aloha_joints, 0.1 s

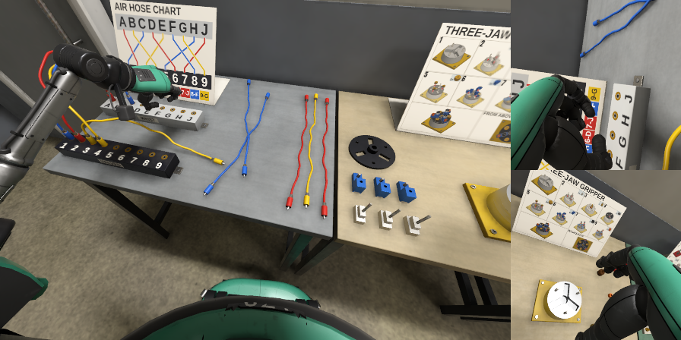R joints 71 124 -26 114 -78 88 -148, 297 -500 422, 1 0 -100, 86 -51 1, 96, tips 15 -12 123, 21 106 124, 4 106 125, -13 107 122, -28 104 102. L joints 35 50 -17 103 55 -66 -37, 586 316 125, 37 29 -88, -64 77 -1, 13, tips 17 -27 106, 17 -67 108, 6 -43 74, -10 -41 66, -22 -40 59. Torso joints 252. Base. Head 5 48. Camera 127 7 474, 57 6 -82, 8 -100 -1
[0.609, 0.877, -0.290, 1.791, 0.960, -1.155, -0.654, 0.14, 0.017, -0.027, 0.106, 0.017, -0.067, 0.108, 0.006, -0.043, 0.074, -0.010, -0.041, 0.066, -0.022, -0.040, 0.059, 1.231, 2.161, -0.456, 1.985, -1.359, 1.542, -2.577, 1.00, 0.015, -0.012, 0.123, 0.021, 0.106, 0.124, 0.004, 0.106, 0.125, -0.013, 0.107, 0.122, -0.028, 0.104, 0.102, 0.252, 0.000, 0.000, 0.000, 0.083, 0.842]

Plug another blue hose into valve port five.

[0.674, 0.829, -0.317, 1.772, 1.176, -1.321, -0.691, 0.14, 0.017, -0.027, 0.106, 0.017, -0.068, 0.108, 0.006, -0.043, 0.073, -0.010, -0.041, 0.065, -0.021, -0.040, 0.059, 1.231, 2.161, -0.456, 1.984, -1.360, 1.542, -2.578, 1.00, 0.015, -0.012, 0.123, 0.021, 0.106, 0.124, 0.004, 0.106, 0.125, -0.013, 0.107, 0.122, -0.028, 0.104, 0.102, 0.252, 0.000, 0.000, 0.000, 0.083, 0.840]
